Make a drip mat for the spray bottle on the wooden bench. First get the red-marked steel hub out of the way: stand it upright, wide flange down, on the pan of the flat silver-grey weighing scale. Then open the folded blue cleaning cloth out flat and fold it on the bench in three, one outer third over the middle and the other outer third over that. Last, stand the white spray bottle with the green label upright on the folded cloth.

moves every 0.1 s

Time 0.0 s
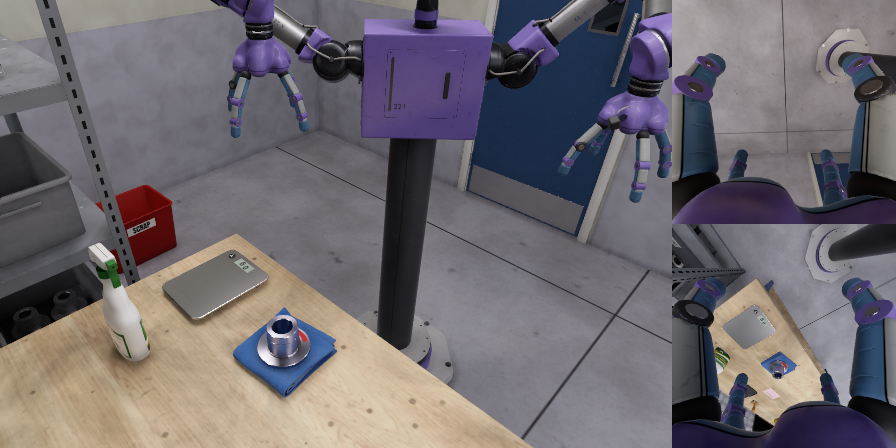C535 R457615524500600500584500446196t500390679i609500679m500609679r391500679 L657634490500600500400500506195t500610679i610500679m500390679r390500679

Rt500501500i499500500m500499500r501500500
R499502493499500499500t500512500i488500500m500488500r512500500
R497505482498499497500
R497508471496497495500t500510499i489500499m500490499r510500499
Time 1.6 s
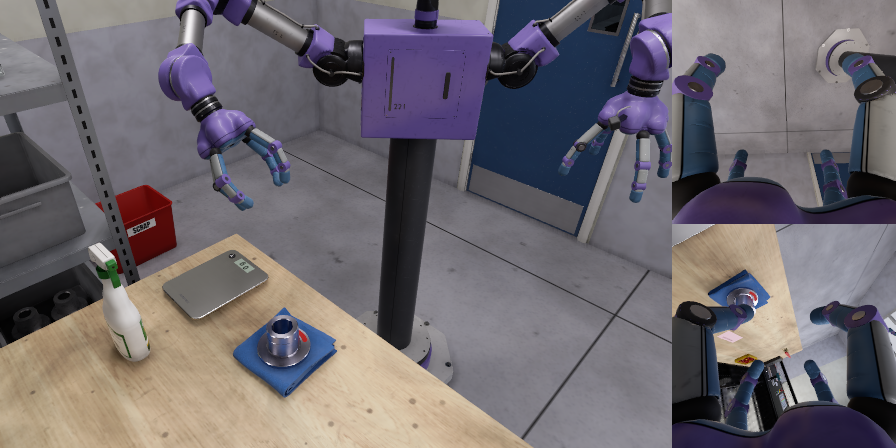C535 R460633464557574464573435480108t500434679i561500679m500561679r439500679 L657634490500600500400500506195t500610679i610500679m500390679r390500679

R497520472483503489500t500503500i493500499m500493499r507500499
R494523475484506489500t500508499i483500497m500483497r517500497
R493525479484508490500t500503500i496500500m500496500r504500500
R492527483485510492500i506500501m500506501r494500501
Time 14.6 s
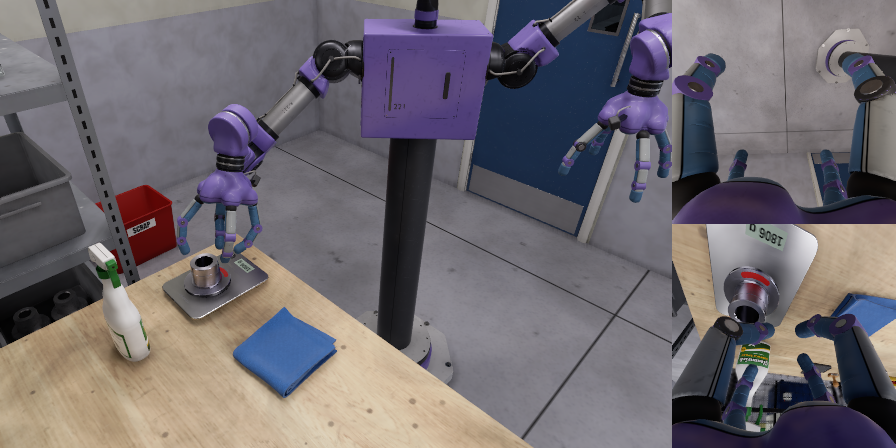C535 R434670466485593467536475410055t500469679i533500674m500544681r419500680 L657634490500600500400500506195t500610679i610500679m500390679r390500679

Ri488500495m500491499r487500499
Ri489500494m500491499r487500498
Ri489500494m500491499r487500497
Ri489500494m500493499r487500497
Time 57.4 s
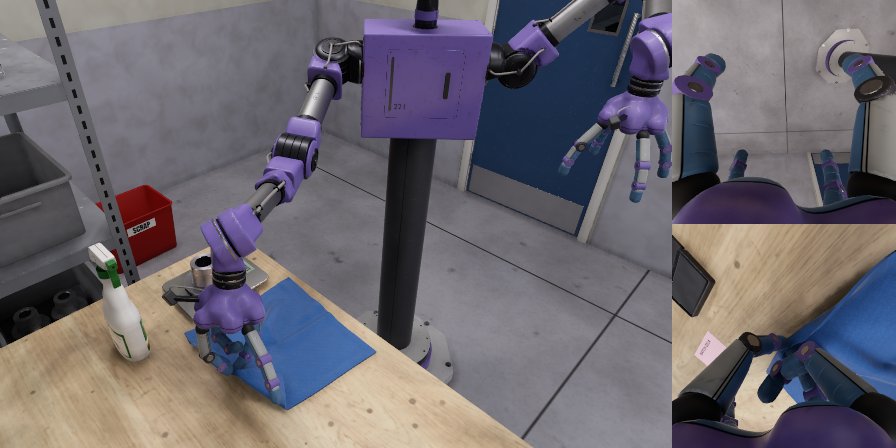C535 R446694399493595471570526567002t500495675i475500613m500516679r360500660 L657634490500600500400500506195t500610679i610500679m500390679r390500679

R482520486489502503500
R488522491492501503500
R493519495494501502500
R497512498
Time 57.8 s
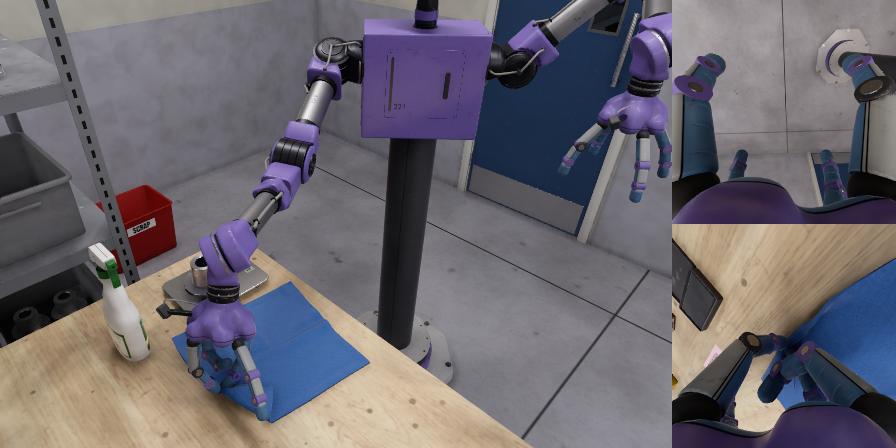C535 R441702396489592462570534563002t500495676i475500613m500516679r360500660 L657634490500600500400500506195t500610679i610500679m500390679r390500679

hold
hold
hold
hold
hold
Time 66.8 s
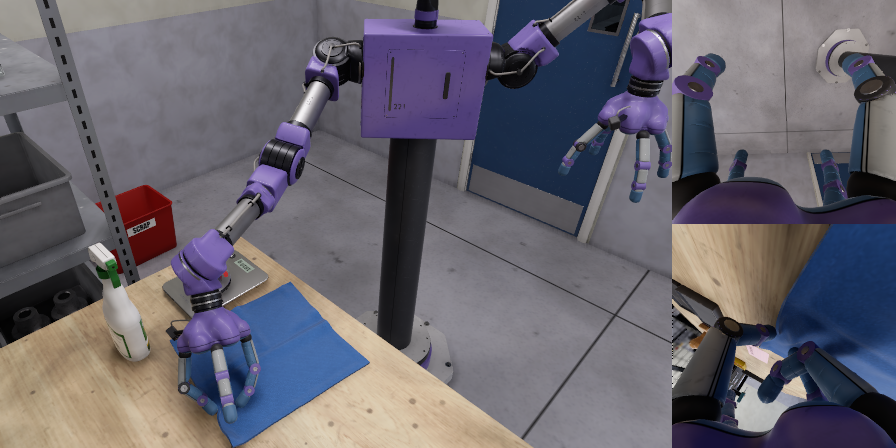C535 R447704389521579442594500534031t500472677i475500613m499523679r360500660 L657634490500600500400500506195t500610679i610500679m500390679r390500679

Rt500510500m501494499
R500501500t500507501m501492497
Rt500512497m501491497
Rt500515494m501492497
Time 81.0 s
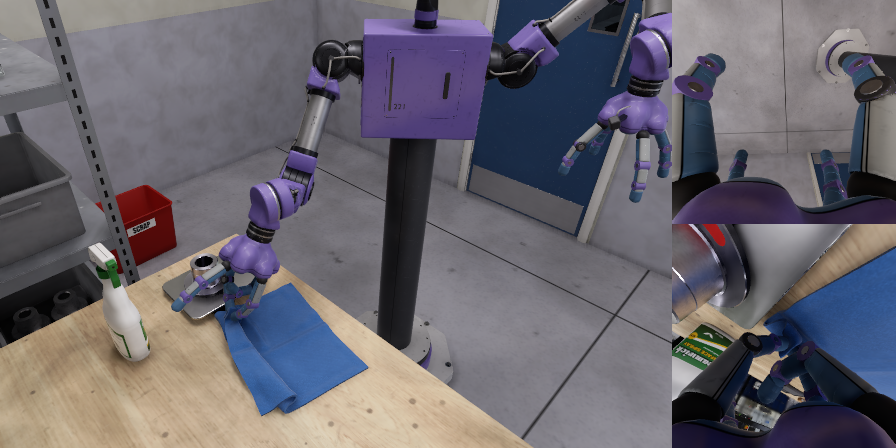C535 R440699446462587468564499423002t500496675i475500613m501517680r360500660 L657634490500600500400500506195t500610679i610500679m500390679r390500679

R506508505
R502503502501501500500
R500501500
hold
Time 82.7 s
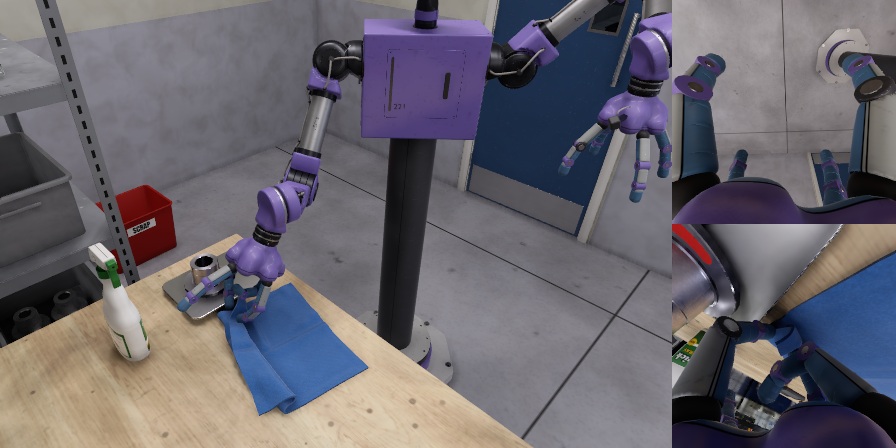C535 R442702447461587469562500422034t500470677i475500613m499524678r360500660 L657634490500600500400500506195t500610679i610500679m500390679r390500679

R500499500500500499500t500501500
R500495500501500496500
R500490500502499491500
R500485501504499486500
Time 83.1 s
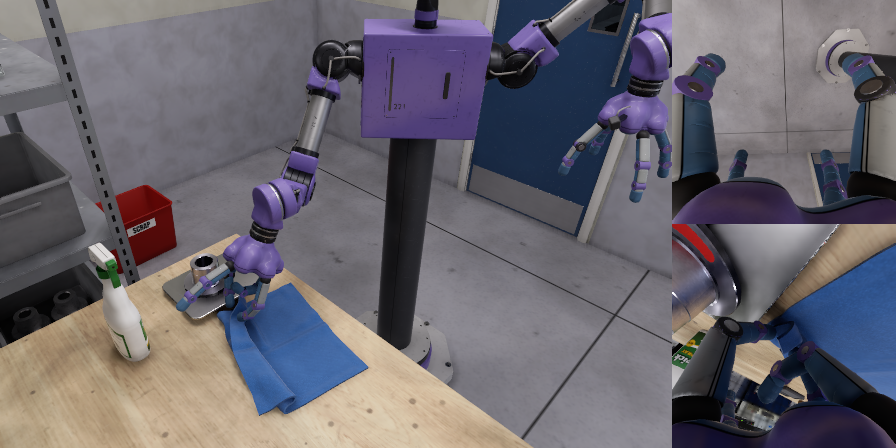C535 R442700447467589470563497422034t500471677i475500613m500524679r360500660 L657634490500600500400500506195t500610679i610500679m500390679r390500679

R499481501505498484500
R500479496506495484500
R503481491507491486500
R505487484507487492500
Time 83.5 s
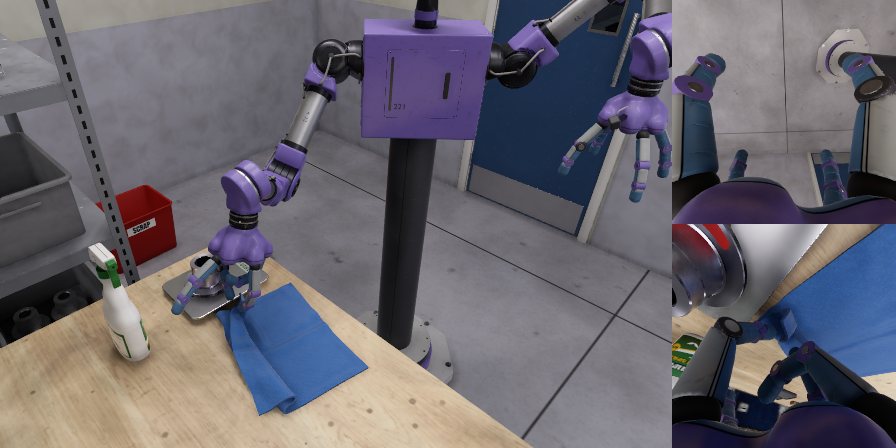C535 R444692446489596476567489426034t500471677i475500613m500524679r360500660 L657634490500600500400500506195t500610679i610500679m500390679r390500679

R507493479506483498500
R508497477505482500500
R508498477504482501500
R508498477504482502500
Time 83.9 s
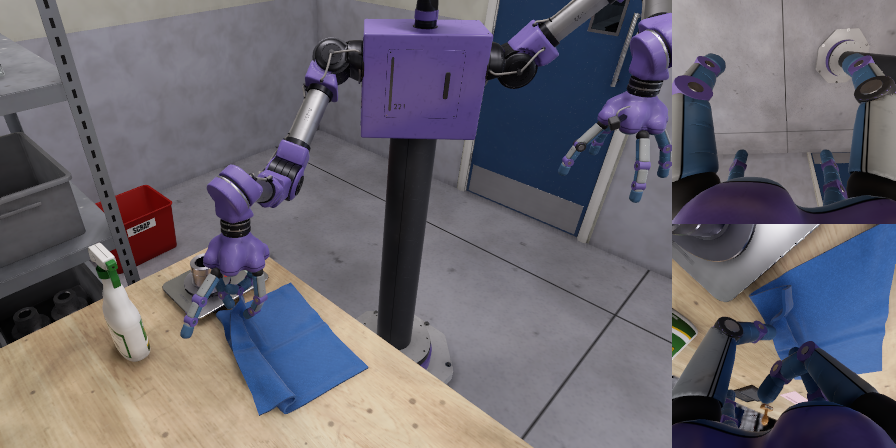C535 R446690437496598482583493445034t500471677i475500613m500524679r360500660 L657634490500600500400500506195t500610679i610500679m500390679r390500679

R509498476504482503500
R509497476504482503500
R508497476503482503500
R509498476501482503500
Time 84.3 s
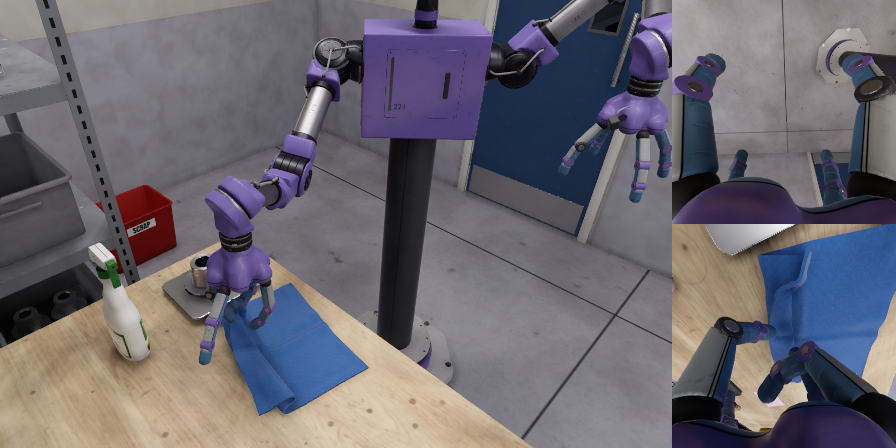C535 R450689427498599488595499470034t500471677i475500613m500524679r360500660 L657634490500600500400500506195t500610679i610500679m500390679r390500679

R509498477500482503500
R508498477498482504500
R508498477496482505500
R509498477496482505500
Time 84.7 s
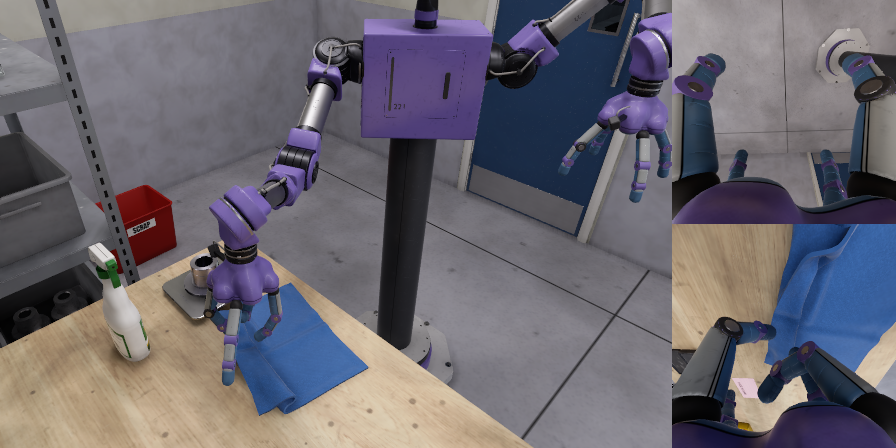C535 R453688417496599487600503496034t500471677i475500613m500524679r360500660 L657634490500600500400500506195t500610679i610500679m500390679r390500679

R508498478495482504500
R508498478495482504500
R508499478495482504500
R508498477495482504500
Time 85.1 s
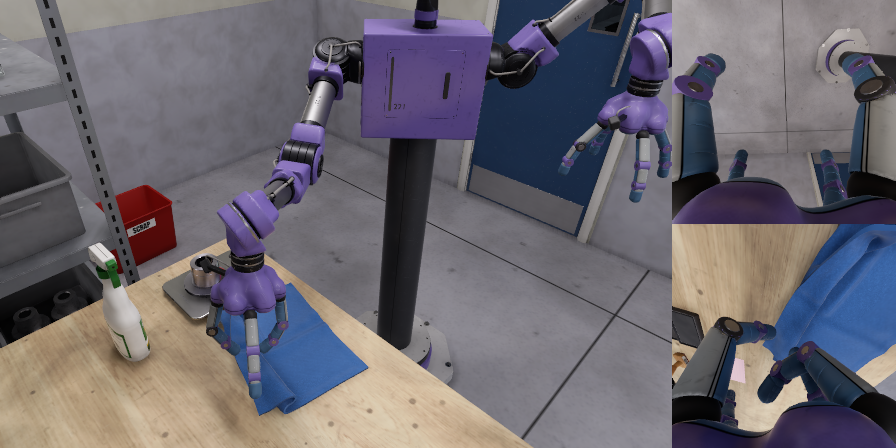C535 R457688407496598481597509523034t500471677i475500613m500524679r360500660 L657634490500600500400500506195t500610679i610500679m500390679r390500679

R507498478495483504500
R506498483496487504500
R504499489497491503500
R501500494
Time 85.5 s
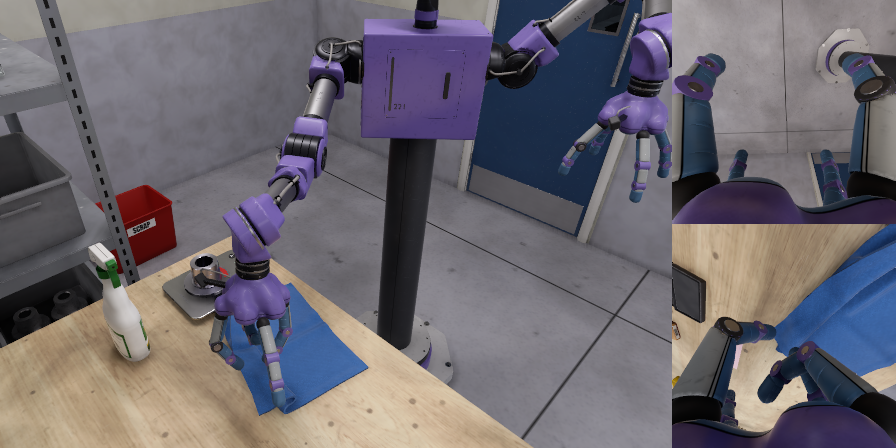C535 R460687400495597476590515542034t500471677i475500613m500524679r360500660 L657634490500600500400500506195t500610679i610500679m500390679r390500679

hold
hold
hold
R499503501499499496500
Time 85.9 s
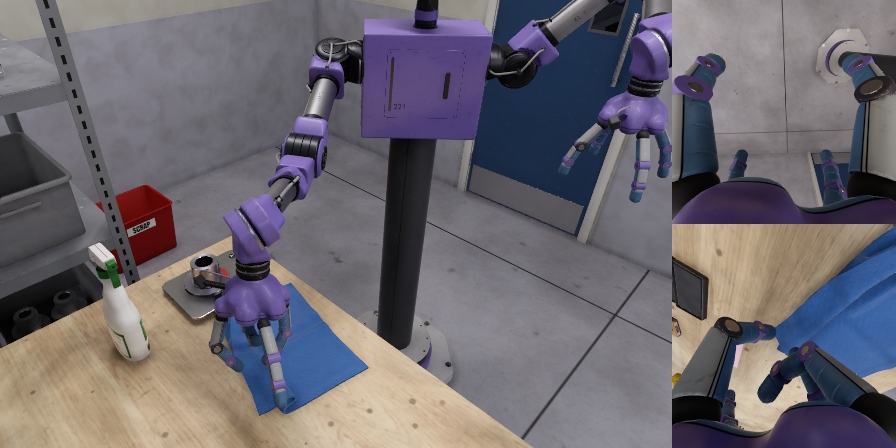C535 R459687399495597475589516542034t500471677i475500613m500524679r360500660 L657634490500600500400500506195t500610679i610500679m500390679r390500679

R497507502497499491500
R495511504496498486500
R495513504495498483500
R494514505495498481500
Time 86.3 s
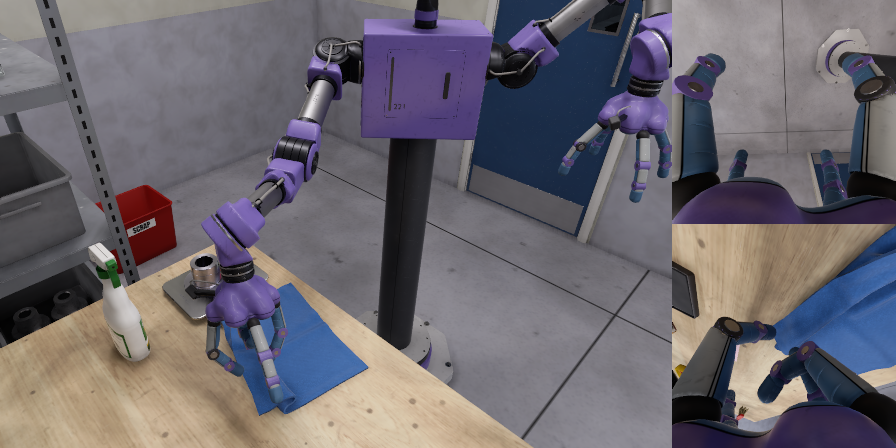C535 R459691401513594470590502544034t500471677i475500613m500524679r360500660 L657634490500600500400500506195t500610679i610500679m500390679r390500679

R494515505495498481500
R495518504496498483500
R496520503496499487500
R498520502497499492500
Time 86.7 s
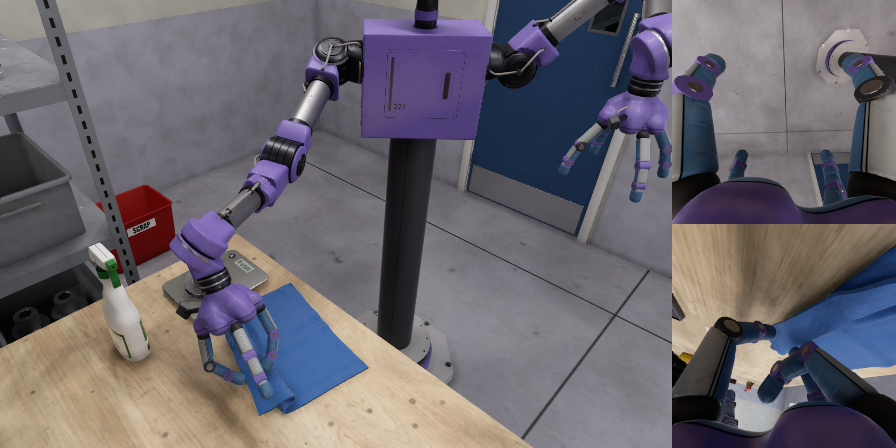C535 R458698402535587464587484547034t500471677i475500613m500524679r360500660 L657634490500600500400500506195t500610679i610500679m500390679r390500679

R499518501
R500510500
hold
hold
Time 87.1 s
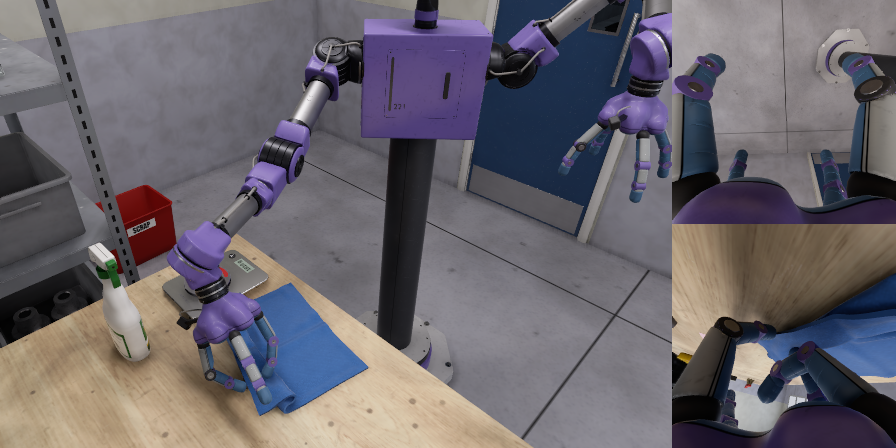C535 R457703402538585463586482548034t500471677i475500613m500524679r360500660 L657634490500600500400500506195t500610679i610500679m500390679r390500679

hold
Rt500506502m500494500
Rt500505503
Rt500505503m500494499
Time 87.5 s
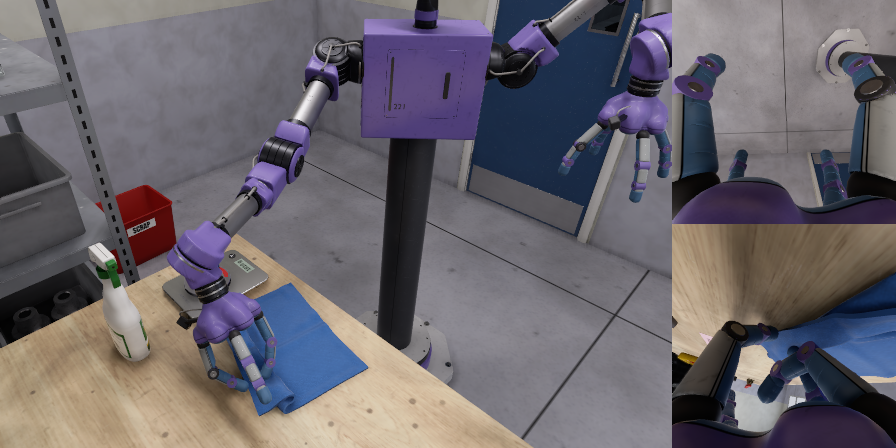C535 R457703402537585463586483548025t500476680i475500613m500520679r360500660 L657634490500600500400500506195t500610679i610500679m500390679r390500679

Rt500508500m500492497
Rt500511498m500491497
Rt500513496m500492497
Rt500514494m500492497
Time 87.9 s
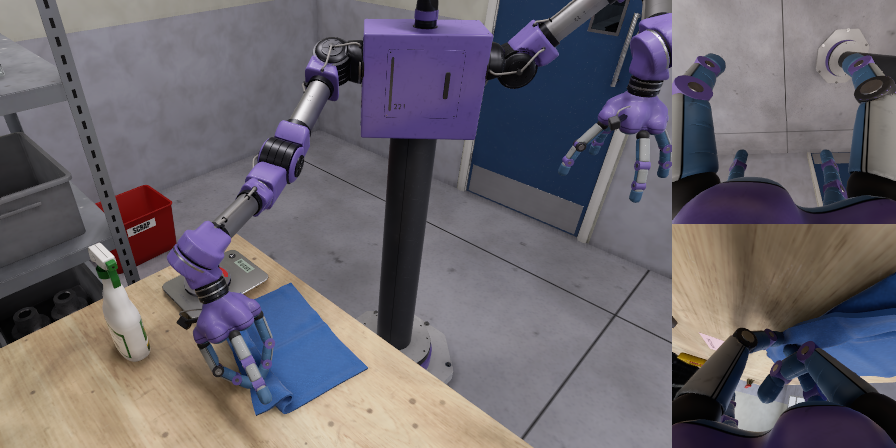C535 R457703402537585463586483548003t500489677i475500613m500512676r360500660 L657634490500600500400500506195t500610679i610500679m500390679r390500679

Rt500515493m500491496
Rm500491496
hold
hold
R501497499502500504500m500490495
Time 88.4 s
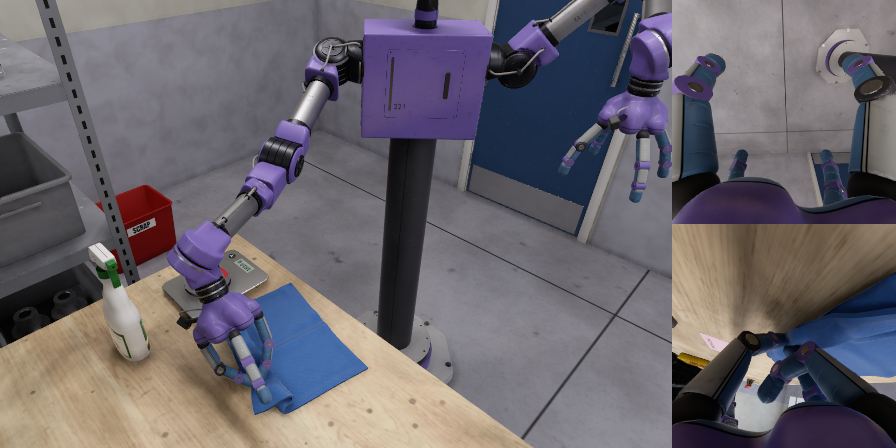C535 R457703402537585463586483548001t500491678i475500613m500512677r360500660 L657634490500600500400500506195t500610679i610500679m500390679r390500679

R501493499503500508500
R503489499504499513500
R503488499505498516500m500489494
R504485498505498517500
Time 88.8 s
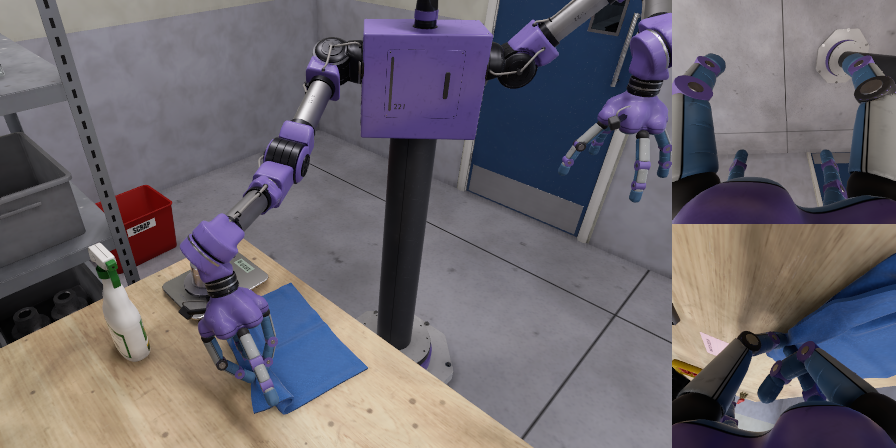C535 R458699402523592469587494548001t500492677i475500613m500512678r360500660 L657634490500600500400500506195t500610679i610500679m500390679r390500679

R503482498506498517500
R502478498505499516500
R502475498505499514500
R502476498504498511500
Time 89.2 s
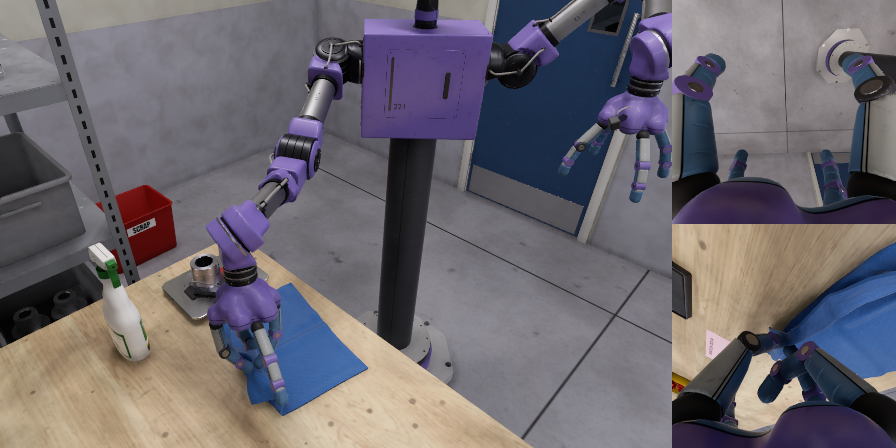C535 R458691402503597476586510550001t500492677i475500613m500512678r360500660 L657634490500600500400500506195t500610679i610500679m500390679r390500679

R502479498503498507500
R500488500502499504500
R500495500
hold
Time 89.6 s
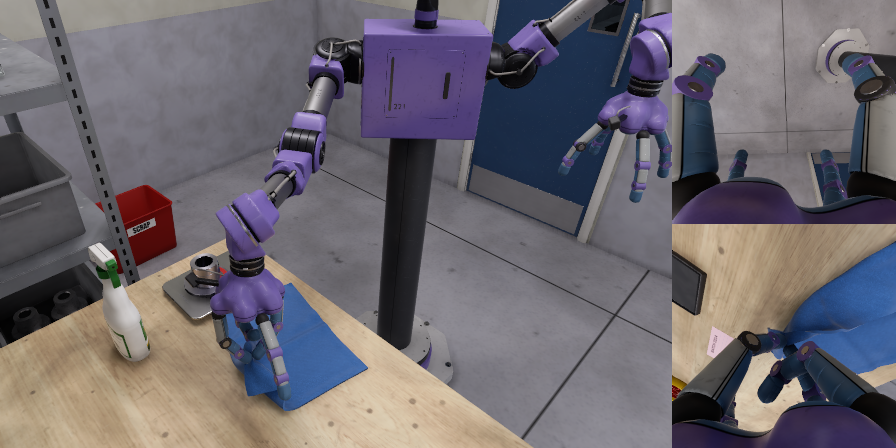C535 R458685401496598479584514552001t500492677i475500613m500512678r360500660 L657634490500600500400500506195t500610679i610500679m500390679r390500679

hold
hold
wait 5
R498504496497500501500
R495509492494499502500
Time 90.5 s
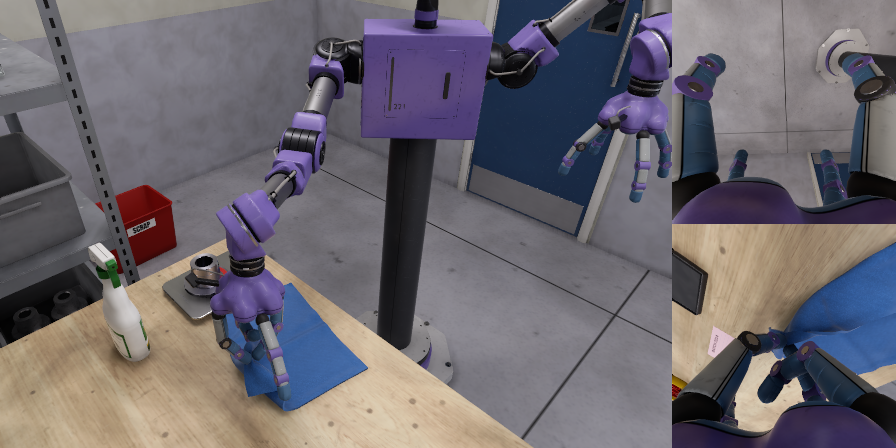C535 R458685401496597478584516552001t500492677i475500613m500512678r360500660 L657634490500600500400500506195t500610679i610500679m500390679r390500679

R495514490492498502500
R497517490492498502500
R501517492493498502500
R502515494494498502500
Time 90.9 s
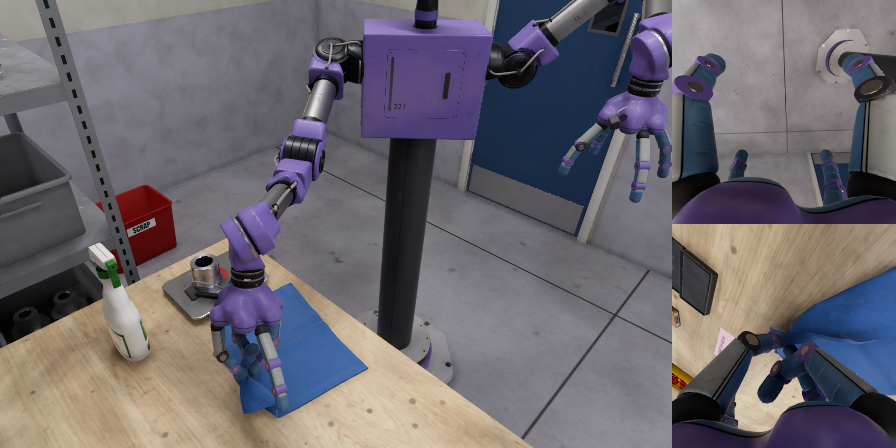C535 R456692396493595468582523552001t500492677i475500613m500512677r360500660 L657634490500600500400500506195t500610679i610500679m500390679r390500679

R502509497
hold
hold
hold
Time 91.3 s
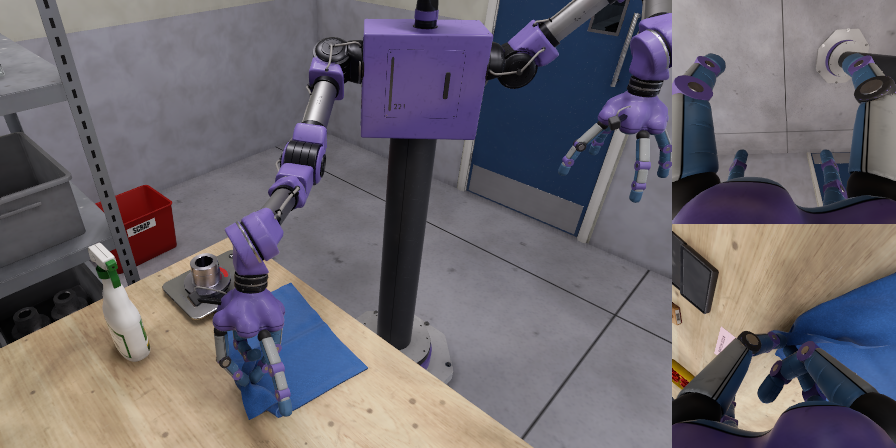C535 R457694395493593465581526552001t500492677i475500613m500512677r360500660 L657634490500600500400500506195t500610679i610500679m500390679r390500679

hold
hold
R512501507503501503500
R524503513506501505500
R533505517506501506500
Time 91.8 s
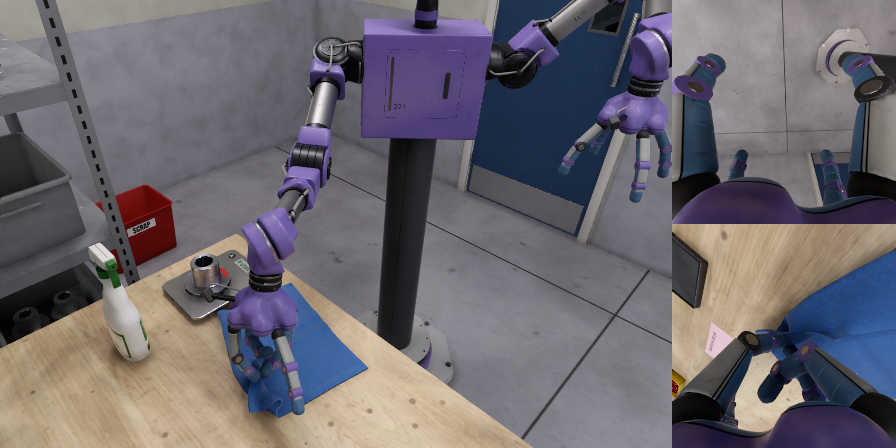C535 R463695399488595470581527553001t500492677i475500613m500512677r360500660 L657634490500600500400500506195t500610679i610500679m500390679r390500679

R533506520506500506500
R532509520504500505500
R530510518502500504500
R524513516501500503500
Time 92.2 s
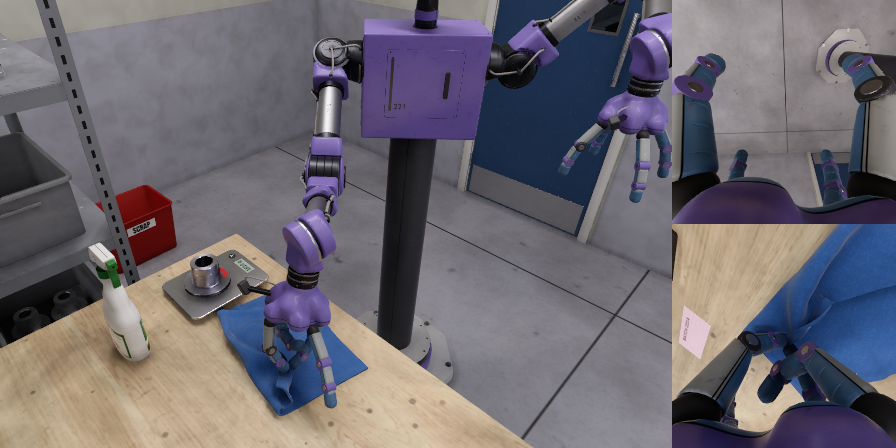C535 R476698407482595473579530554001t500492677i475500613m500512677r360500660 L657634490500600500400500506195t500610679i610500679m500390679r390500679

R517512512
R509508507501500501500
hold
hold
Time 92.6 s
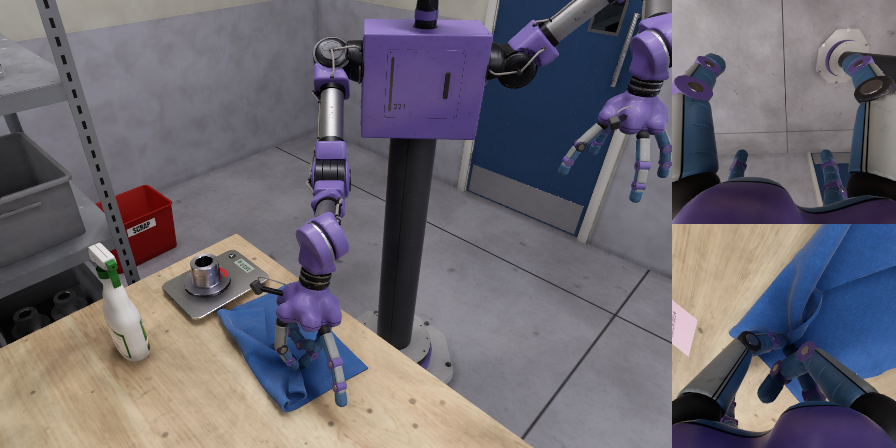C535 R479701410481595474578531554001t500492677i475500613m500512677r360500660 L657634490500600500400500506195t500610679i610500679m500390679r390500679

hold
hold
hold
R494494494
R488490488
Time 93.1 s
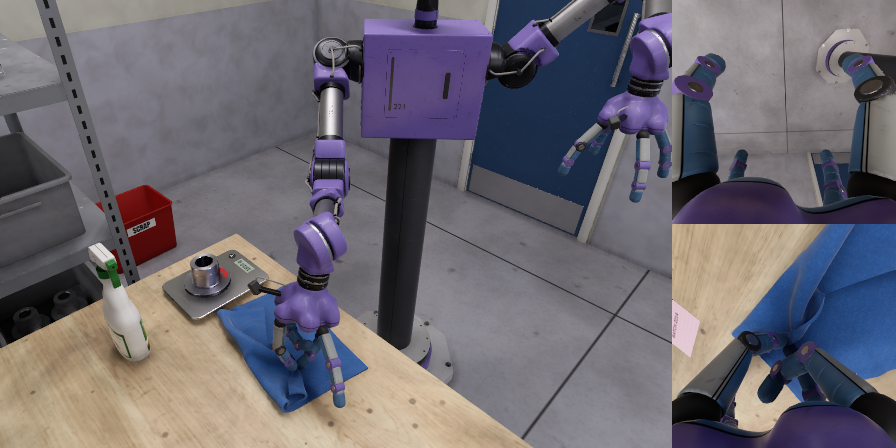C535 R478699408481595474578531554000t500492677i475500613m500512677r360500660 L657634490500600500400500506195t500610679i610500679m500390679r390500679

R487497487
R490508492
R495509496
hold
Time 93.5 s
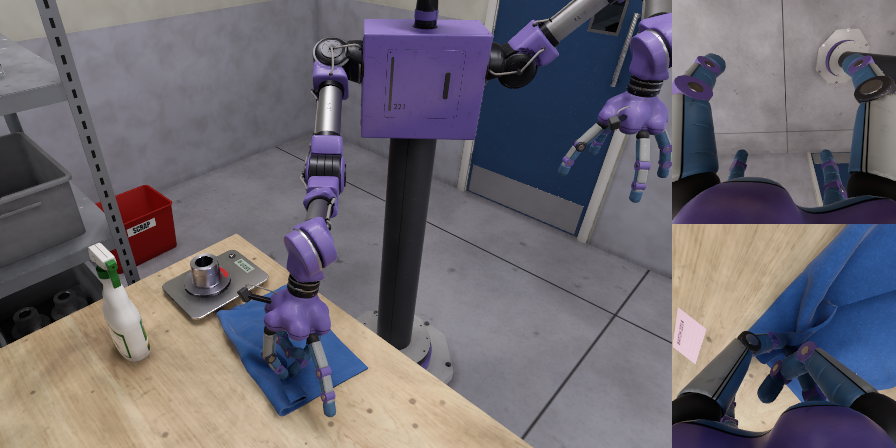C535 R474701405481595475578530554000t500492677i475500613m500512677r360500660 L657634490500600500400500506195t500610679i610500679m500390679r390500679

hold
hold
hold
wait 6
Rt500490502m500506500
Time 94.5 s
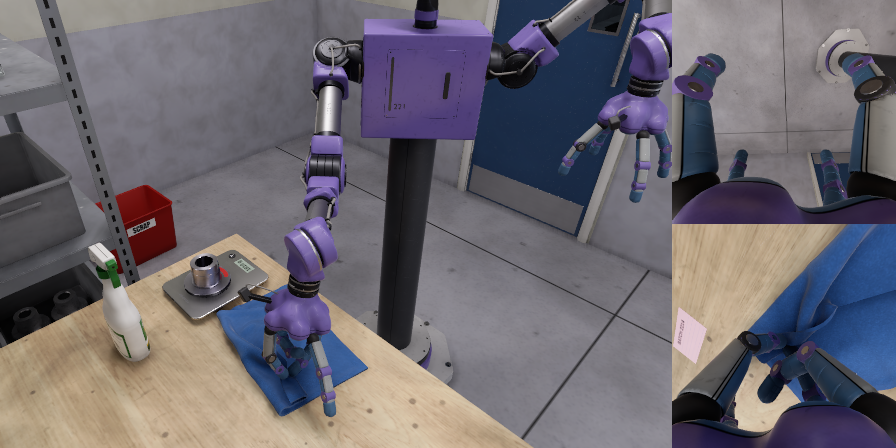C535 R474701405481595474578531554000t500492677i475500613m500512677r360500660 L657634490500600500400500506195t500610679i610500679m500390679r390500679

hold
Rt500490502
Rt500490502m500506500
Rt500491501m500506500
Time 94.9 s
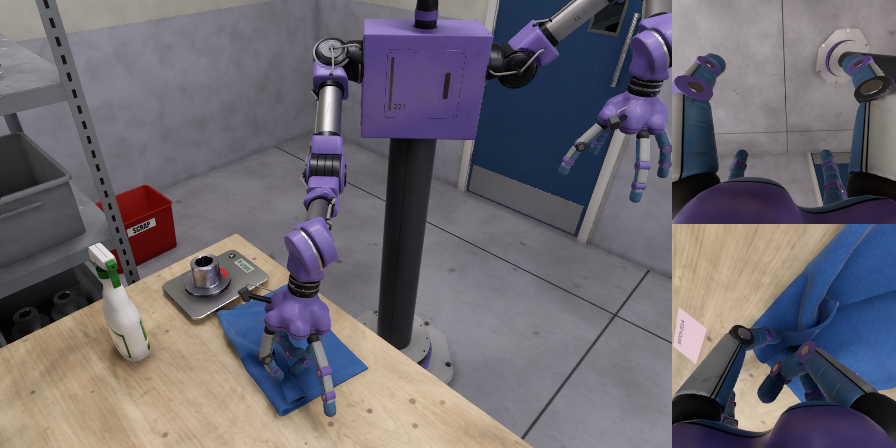C535 R474701405481595474578531554019t500480680i475500613m500518677r360500660 L657634490500600500400500506195t500610679i610500679m500390679r390500679

Rt500495500m500507501
Rt500500498m500507502
Rt500503497
Rt500504497
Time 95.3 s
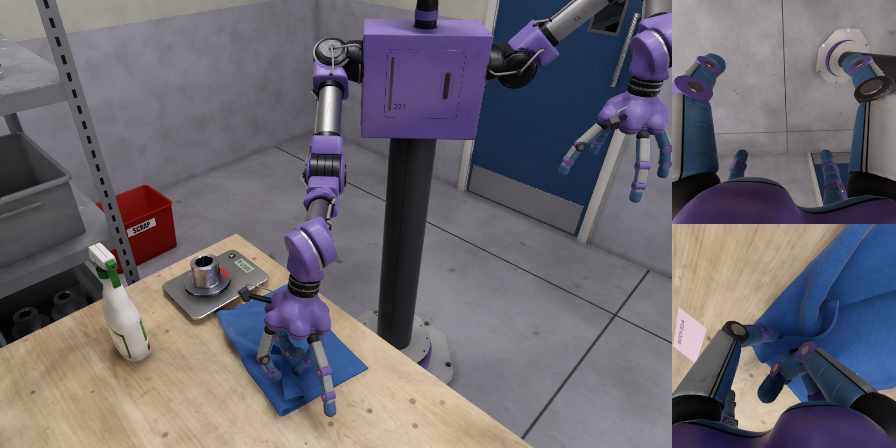C535 R474701405481595474578531554030t500476678i475500613m500526678r360500660 L657634490500600500400500506195t500610679i610500679m500390679r390500679

hold
Rt500501499
hold
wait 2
R511499508
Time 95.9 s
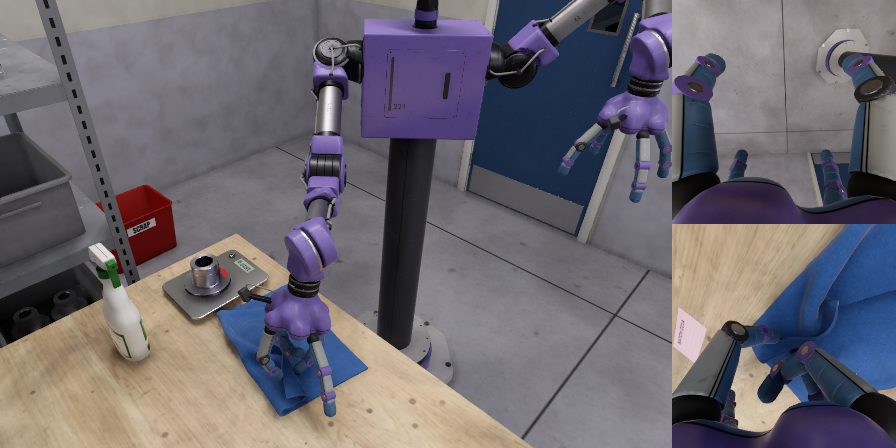C535 R474701405481595474578531554028t500479676i475500613m500526679r360500660 L657634490500600500400500506195t500610679i610500679m500390679r390500679

R522497516
R527492522501500498500
R523484526503500496500
R509477532504500496500
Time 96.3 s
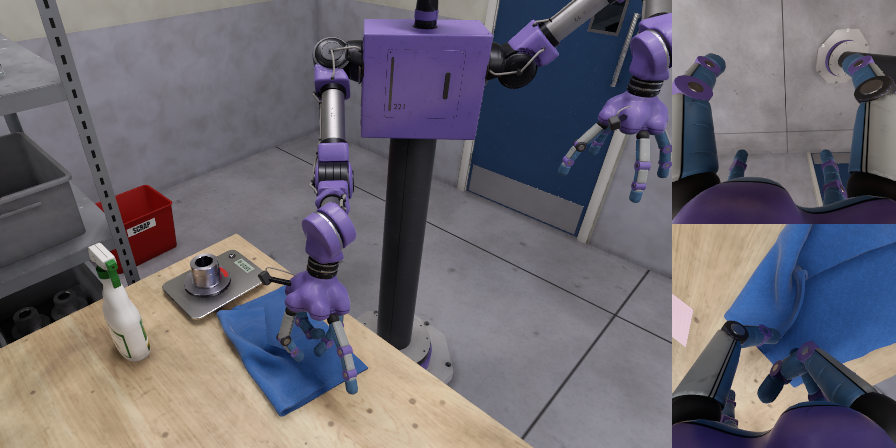C535 R485696415484596475579527555028t500479676i475500613m500527679r360500660 L657634490500600500400500506195t500610679i610500679m500390679r390500679

R494472536503501496500
R486475533
R486481526502501499500
R492490514
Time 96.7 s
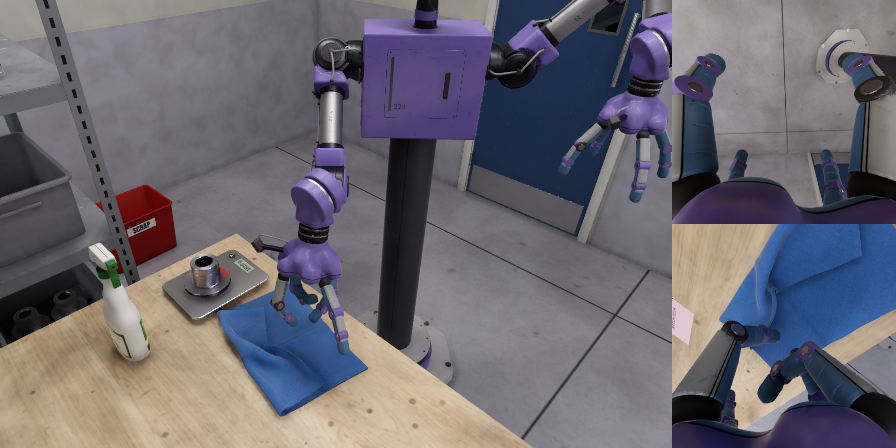C535 R481686428487596476581525554028t500479676i475500613m500527679r360500660 L657634490500600500400500506195t500610679i610500679m500390679r390500679

hold
hold
hold
R490502508499503498500
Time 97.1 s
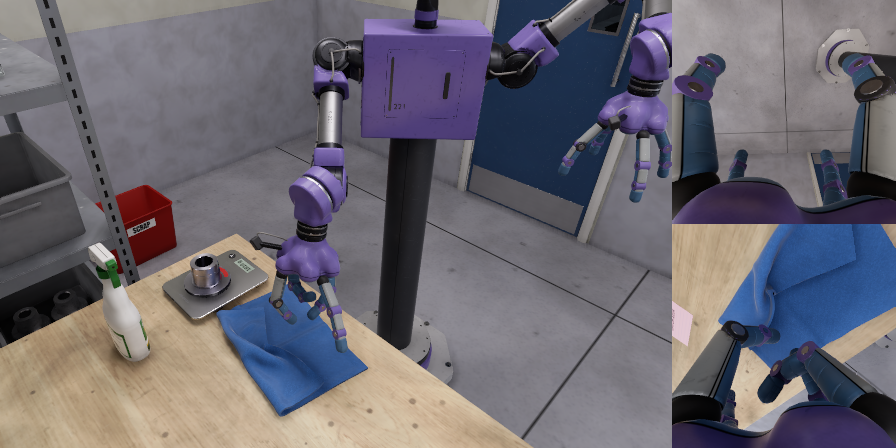C535 R480686428487597477581524554028t500479676i475500613m500527679r360500660 L657634490500600500400500506195t500610679i610500679m500390679r390500679

R479505516498506496500
R470509523496508495500
R466510526496510494500
R464512527497511493500
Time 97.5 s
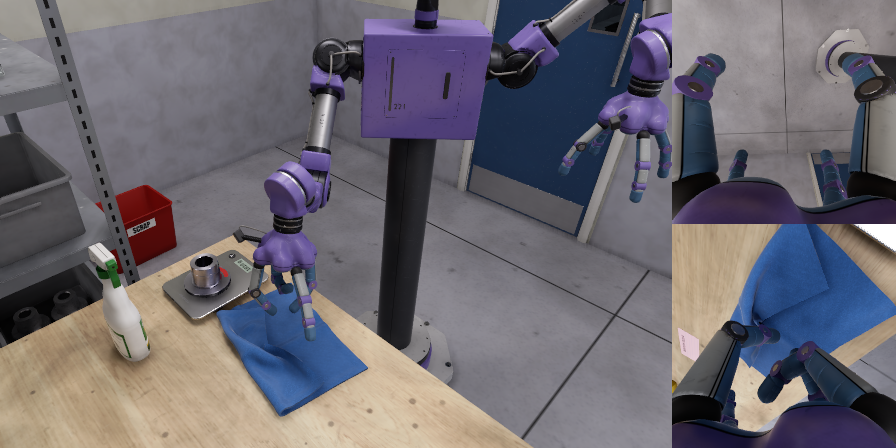C535 R468690439491596473589520541028t500479676i475500613m500527679r360500660 L657634490500600500400500506195t500610679i610500679m500390679r390500679

R464513526498511493500
R468515521504510493500
R474517515509508493500
R481519509510506495500
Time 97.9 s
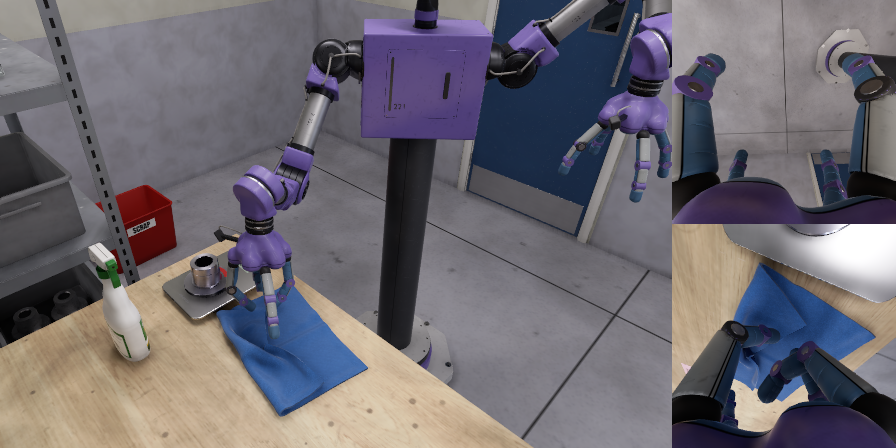C535 R455697447497598480595509529028t500479676i475500613m500527679r360500660 L657634490500600500400500506195t500610679i610500679m500390679r390500679

R488519506507504496500
R494517503504502498500
R498515501
R500509500
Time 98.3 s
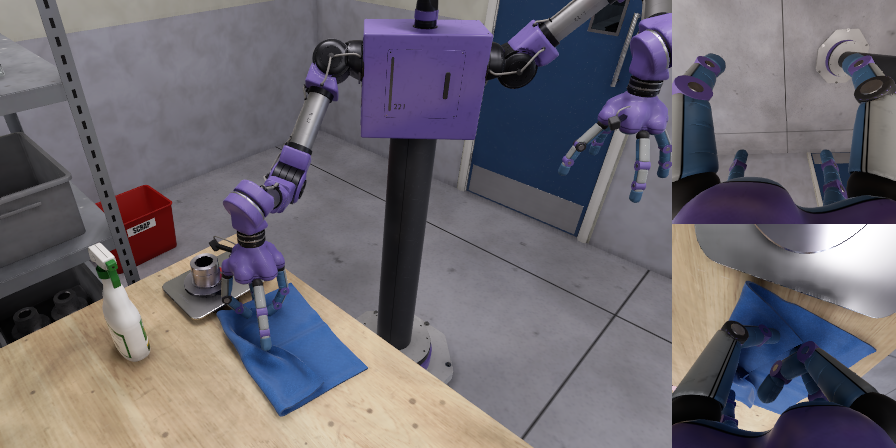C535 R453704448499599485596505527028t500479676i475500613m500526679r360500660 L657634490500600500400500506195t500610679i610500679m500390679r390500679

R500503500
hold
hold
Rt500505503m500494500
hold
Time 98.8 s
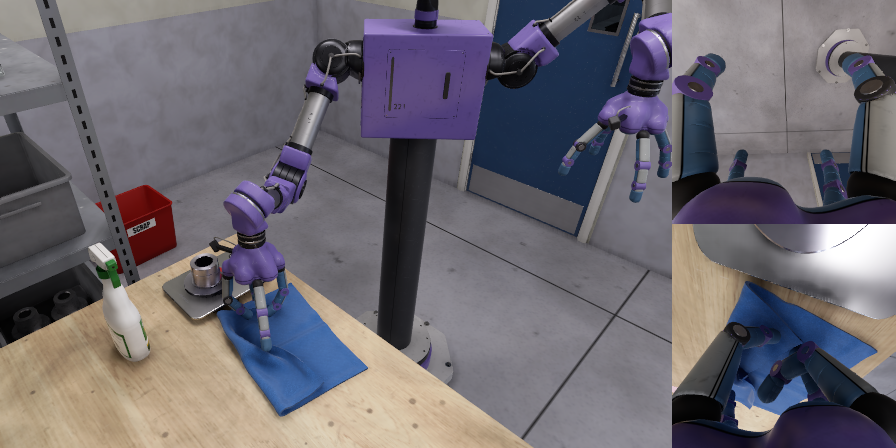C535 R453704448499599485596505527023t500481678i475500613m500524679r360500660 L657634490500600500400500506195t500610679i610500679m500390679r390500679

Rt500507501m500494500
Rt500512496m500494499
Rt500514494m500493498
Rt500514493m500492498
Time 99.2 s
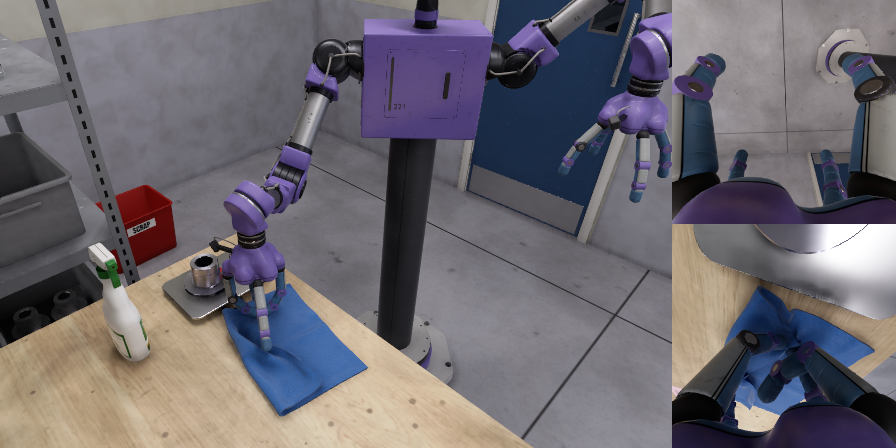C535 R453704448499599485596505527004t500495675i475500613m499518678r360500660 L657634490500600500400500506195t500610679i610500679m500390679r390500679

Rm501492497
Rm501491497
hold
Rm501490496
Rm501490495
Rt500506496m501489495
R499499500
R497490500499497502500
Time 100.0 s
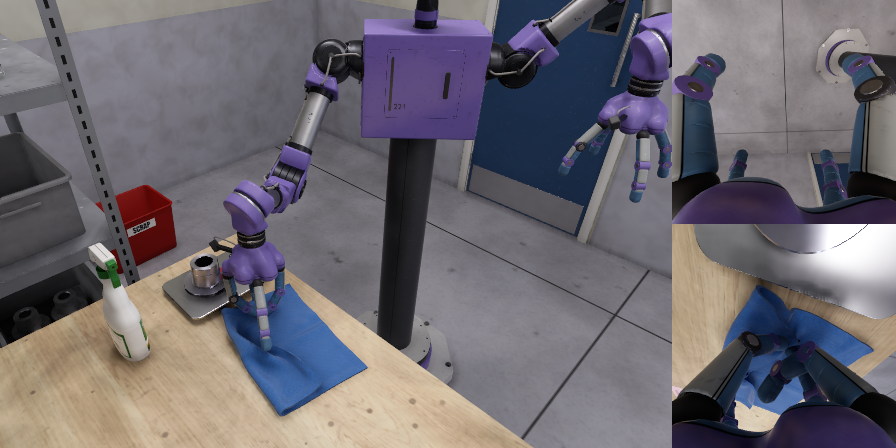C535 R453703449499599485596505528002t500495675i475500613m499516679r360500660 L657634490500600500400500506195t500610679i610500679m500390679r390500679

R492481500498493505500
R485479501498489506500m501489494
R478485503498486506500
R478497504497486507500m501489494
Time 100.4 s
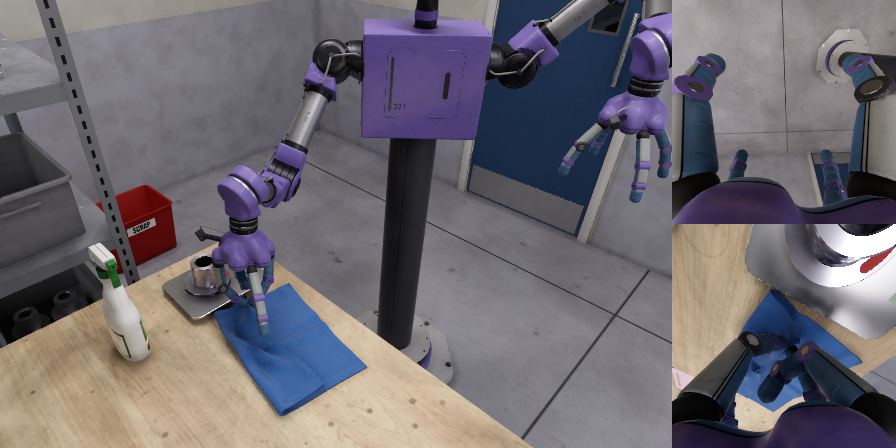C535 R445696449493598481589515543001t500495675i475500613m499516679r360500660 L657634490500600500400500506195t500610679i610500679m500390679r390500679

R483509506496488507500
R494515507496491506500
R502516507497495504500
R504510504498498502500
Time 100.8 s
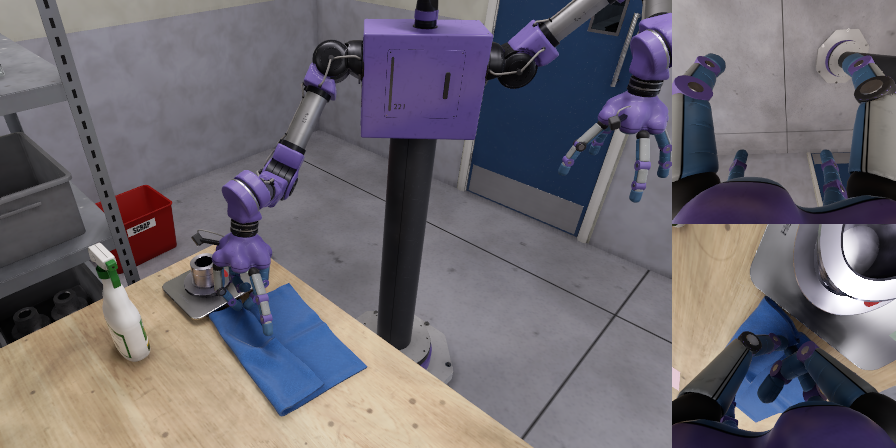C535 R443702452488596476582524552001t500495675i475500613m499516679r360500660 L657634490500600500400500506195t500610679i610500679m500390679r390500679

hold
R501500500
hold
hold
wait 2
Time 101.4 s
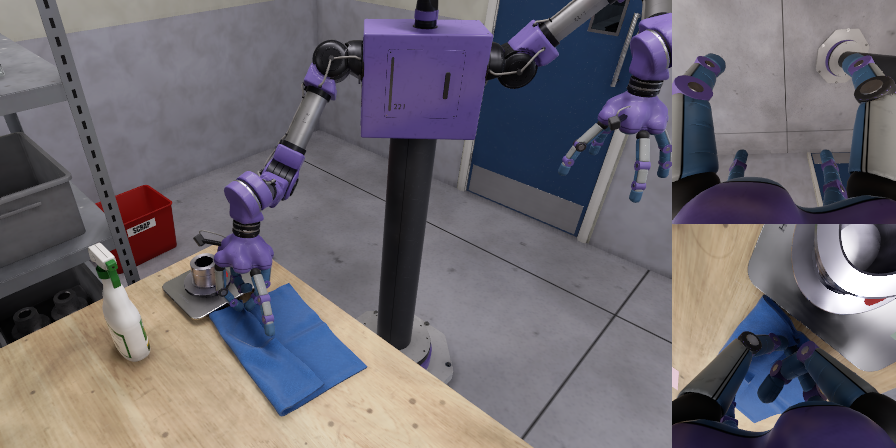C535 R444702452488596475582524552001t500495675i475500613m499516679r360500660 L657634490500600500400500506195t500610679i610500679m500390679r390500679

hold
hold
hold
Rt500490502m501506500
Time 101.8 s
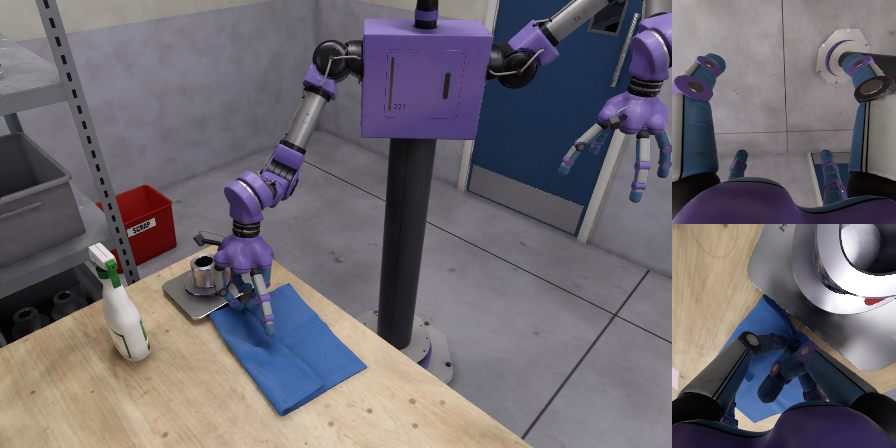C535 R444702452488596475582524552002t500495675i475500613m499516679r360500660 L657634490500600500400500506195t500610679i610500679m500390679r390500679

hold
Rt500490502
Rt500490502m500506500
Rt500490501m500506500
